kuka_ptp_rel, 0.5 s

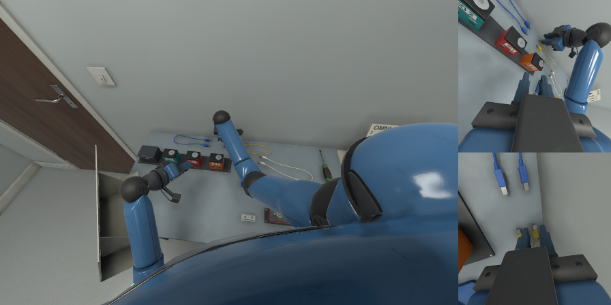R joints -3 26 79 -8 -90 -62, 647 -212 852, 26 -12 -96, 86 -42 29, 23. L joints -11 -5 132 34 -85 23, 458 17 993, 45 -66 -60, -16 -72 67, 23. Torso joints 667. Base. Head -22 56. Camera 96 -26 1580, 51 -20 -83, -37 -93 0

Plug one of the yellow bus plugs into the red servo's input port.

R: PTP_REL {A1 0.84, A2 -0.57, A3 -2.46, A4 0.25, A5 3.11, A6 0.80}
